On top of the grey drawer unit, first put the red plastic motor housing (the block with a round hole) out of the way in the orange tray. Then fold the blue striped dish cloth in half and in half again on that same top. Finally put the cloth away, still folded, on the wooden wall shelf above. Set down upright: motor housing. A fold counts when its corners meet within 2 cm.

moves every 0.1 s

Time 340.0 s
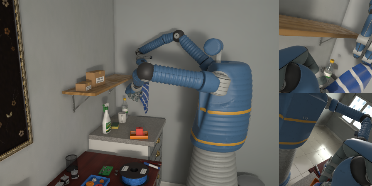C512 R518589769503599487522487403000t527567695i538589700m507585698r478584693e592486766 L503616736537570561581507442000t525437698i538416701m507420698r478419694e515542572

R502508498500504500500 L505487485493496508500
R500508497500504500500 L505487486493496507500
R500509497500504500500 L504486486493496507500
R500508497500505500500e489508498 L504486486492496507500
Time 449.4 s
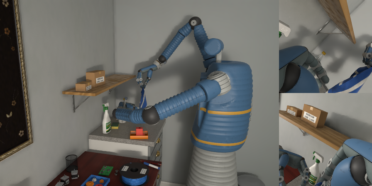C512 R509595751482595474403479491000t527565699i537586701m507582700r478581693e622461747 L494638718574522563565501424057t526467698i537384699m507384699r478383693e522604564

hold
hold
hold
hold
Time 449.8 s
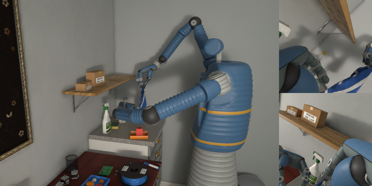C512 R509595751482595474403479491000t527565699i537586701m507582700r478581693e622461747 L494638718574522563565501424057t526467698i537384699m507384699r478383693e522604564

hold
hold
hold
hold
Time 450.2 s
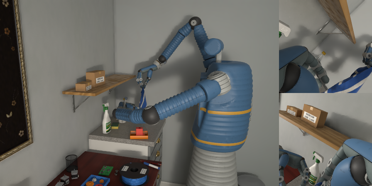C512 R509595751482595474403479491000t527565699i537586701m507582700r478581693e622461747 L494638718574522563565501424057t526467698i537384699m507384699r478383693e522604564

hold
hold
hold
hold
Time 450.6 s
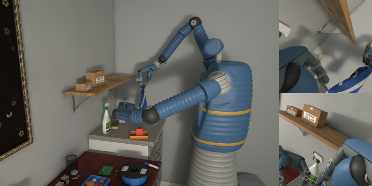C512 R509595751482595474403479491000t527565699i537586701m507582700r478581693e622461747 L494638718574522563565501424057t526467698i537384699m507384699r478383693e522604564

hold
hold
hold
hold
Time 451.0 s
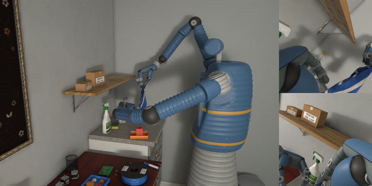C512 R509595751482595474403479491000t527565699i537586701m507582700r478581693e622461747 L494638718574522563565501424057t526467698i537384699m507384699r478383693e522604564

hold
hold
hold
hold
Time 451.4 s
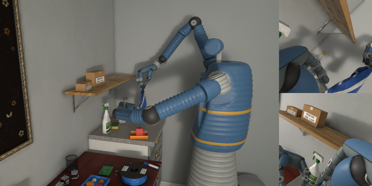C512 R509595751482595474403479491000t527565699i537586701m507582700r478581693e622461747 L494638718574522563565501424057t526467698i537384699m507384699r478383693e522604564

hold
hold
hold
hold
hold
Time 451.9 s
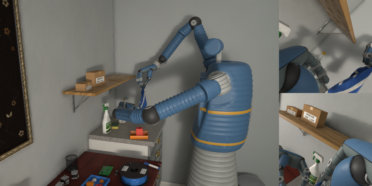C512 R509595751482595474403479491000t527565699i537586701m507582700r478581693e622461747 L494638718574522563565501424057t526467698i537384699m507384699r478383693e522604564

hold
hold
hold
hold
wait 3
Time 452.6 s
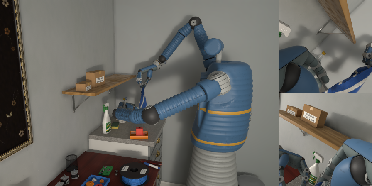C512 R509595751482595474403479491000t527565699i537586701m507582700r478581693e622461747 L494638718574522563565501424057t526467698i537384699m507384699r478383693e522604564

hold
hold
hold
hold
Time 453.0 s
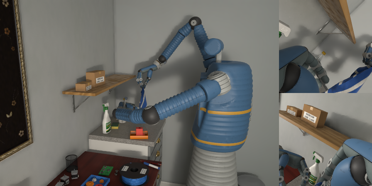C512 R509595751482595474403479491000t527565699i537586701m507582700r478581693e622461747 L494638718574522563565501424057t526467698i537384699m507384699r478383693e522604564

hold
hold
hold
hold
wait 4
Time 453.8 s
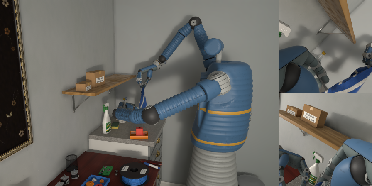C512 R509595751482595474403479491000t527565699i537586701m507582700r478581693e622461747 L494638718574522563565501424057t526467698i537384699m507384699r478383693e522604564

hold
hold
hold
hold
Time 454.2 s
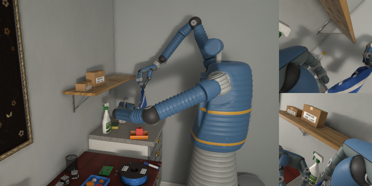C512 R509595751482595474403479491000t527565699i537586701m507582700r478581693e622461747 L494638718574522563565501424057t526467698i537384699m507384699r478383693e522604564

hold
hold
hold
hold
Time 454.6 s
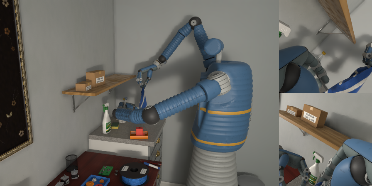C512 R509595751482595474403479491000t527565699i537586701m507582700r478581693e622461747 L494638718574522563565501424057t526467698i537384699m507384699r478383693e522604564

hold
hold
hold
hold
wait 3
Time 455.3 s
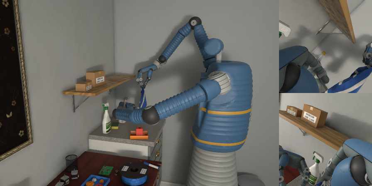C512 R509595751482595474403479491000t527565699i537586701m507582700r478581693e622461747 L494638718574522563565501424057t526467698i537384699m507384699r478383693e522604564

R502498499500498500500
R502498499500496500500 L501499500
R502497500500493500500 L501500500500499500500
R501497501500491500500
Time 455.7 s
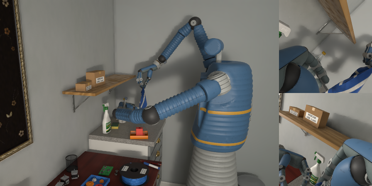C512 R509595751482595474403479488000t527565699i537586701m507582700r478581693e622461748 L494638718574522563565501424057t526467698i537384699m507384699r478383693e522604564

R501496501500489500500 L502500500500498500500
R502497500500487500500 L503500500500498500500
R502496500500486500500 L503501500500498500500
R503496500500486500500 L503501499500498500500
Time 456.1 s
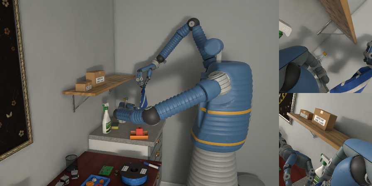C512 R510595751486595472405479475000t527566699i537586701m507582700r478581693e619463751 L494638719573522565566501425057t526467698i537384699m507384699r478383693e522605563

R503496501500486500500 L502501499
R503497501500486500500 L502500500500498500500
R503496500499486500500 L502500500
R503496500499486500500 L502500500500498500500
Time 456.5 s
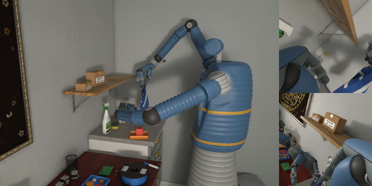C512 R511594751492595470412479457000t527566699i537586701m507582700r478581693e615466754 L494639719571522566568501427057t526467698i537384699m507384699r478383693e523605562

R503495501499486500500 L502501499
R503495501500486500500e481514514 L503500499501498500500
R503495501500486500500 L503500500
R503495500500486500500 L503500500500498500500
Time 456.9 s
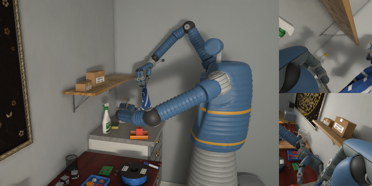C512 R512592752497595469420479443000t526566699i537586701m507582700r478581693e612468758 L495640719570522568570501428057t526467698i537384699m507384699r478383693e523606560

R503496499500486500500 L503500500
R503496499500486500500 L503501500500498500500
R502496498500486500500 L502500500
R503496499500486500500 L503501500500498500500
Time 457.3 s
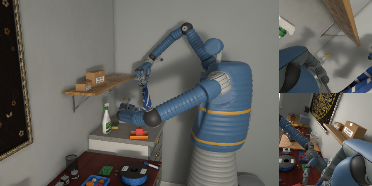C512 R513592752502595469431479430000t526566699i537586701m507582700r478581693e607472760 L495641720568522570571501430057t526467698i537384699m507384699r478383693e524606559

R503496499499486500500 L503500500
R503496499499485500500 L504501500500498500500
R503496499500485500500
R502496499500486500500 L503501500500498500500
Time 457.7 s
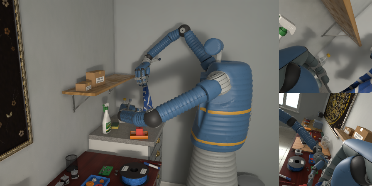C512 R514591752507595469445478419000t526566699i537586701m507582700r478581693e602475762 L496641720567522571573501431057t526467698i537384699m507384699r478383693e524607558

R502496499500486500500e478520508 L502500500
R502496499500486500500e478521509 L502500500500498500500
R502496500500486499500e478522508 L502500500
R502496500500486499500 L503500500500498500500
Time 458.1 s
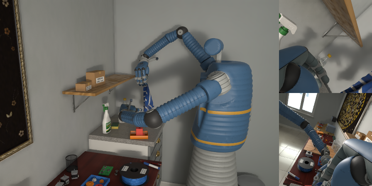C512 R514590752513595472459479411000t526566699i537586701m507582700r478581693e598479764 L496642721565522572574501433057t526467698i537384699m507384699r478383693e525607558

R502496499500486500500 L503500500500498500500
R502496498500486500500
R503496498500486500500 L503500500501498500500
R504496498500486500500
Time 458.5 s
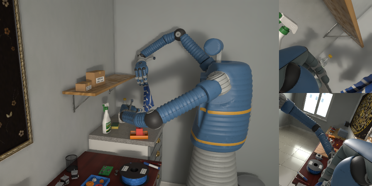C512 R515589752517595474475479406000t526566699i537586701m507582700r478581693e593484764 L496642721564522574575501434057t526467698i537384699m507384699r478383693e525608557

R504496499500487500500 L503500500
R503496499500489500500 L503500500500499500500
R502497499500491499500
R502498499500493499500 L502500499500499500500
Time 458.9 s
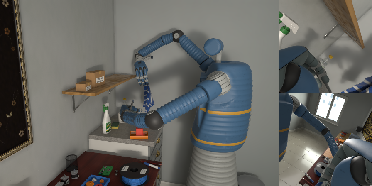C512 R516588752521595477489479403000t526566699i537586701m507582700r478581693e590487763 L497643721563522575576501436057t526467698i537384699m507384699r478383693e526609556

hold
hold
R502498499 L502498500
hold
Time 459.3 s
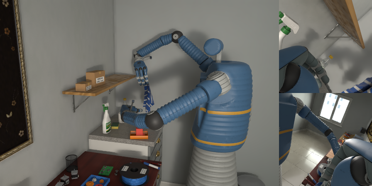C512 R516588752522595478492479403000t526566699i537586701m507582700r478581693e588488763 L497643721562522575577501436057t526467698i537384699m507384699r478383693e526609556

hold
hold
hold
hold
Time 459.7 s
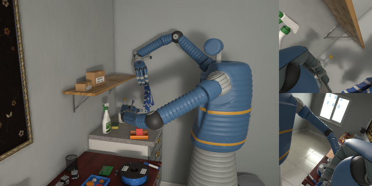C512 R516588752522595478492479403000t526566699i537586701m507582700r478581693e588488763 L497643722562522575577501436057t526467698i537384699m507384699r478383693e526609556

R501498498 L501498499
hold
hold
hold
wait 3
